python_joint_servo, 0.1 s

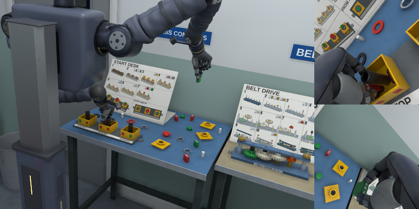R joints -11 128 -11 124 63 -34 69, 461 -419 325, -2 -14 -99, 99 -13 0, 10, tips 14 30 124, 15 63 125, 6 45 63, -10 43 56, -22 42 51. L joints 14 10 -76 109 -25 -101 62, 327 -12 48, 4 23 -97, -100 6 -2, 11, tips 14 -29 124, 15 -64 125, 7 -45 63, -10 -42 56, -22 -42 50. Torso joints 789. Camera -843 -676 700, 88 30 -38, 36 -93 8
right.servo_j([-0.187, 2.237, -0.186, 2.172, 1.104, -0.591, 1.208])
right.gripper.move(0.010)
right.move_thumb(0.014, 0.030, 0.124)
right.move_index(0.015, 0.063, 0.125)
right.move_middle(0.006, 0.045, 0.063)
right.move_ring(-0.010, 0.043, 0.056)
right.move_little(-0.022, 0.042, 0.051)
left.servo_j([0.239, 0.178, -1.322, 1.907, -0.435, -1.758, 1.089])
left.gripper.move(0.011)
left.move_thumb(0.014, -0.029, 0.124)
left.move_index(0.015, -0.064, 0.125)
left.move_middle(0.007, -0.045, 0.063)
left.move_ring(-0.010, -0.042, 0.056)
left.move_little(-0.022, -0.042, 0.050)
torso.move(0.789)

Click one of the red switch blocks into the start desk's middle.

right.servo_j([-0.187, 2.238, -0.185, 2.173, 1.104, -0.592, 1.209])
right.gripper.move(0.000)
right.move_thumb(0.018, 0.066, 0.108)
right.move_index(0.022, 0.028, 0.107)
left.servo_j([0.238, 0.181, -1.321, 1.902, -0.435, -1.751, 1.092])
left.gripper.move(0.000)
left.move_thumb(0.016, -0.047, 0.119)
left.move_index(0.018, -0.047, 0.120)
left.move_little(-0.021, -0.042, 0.050)
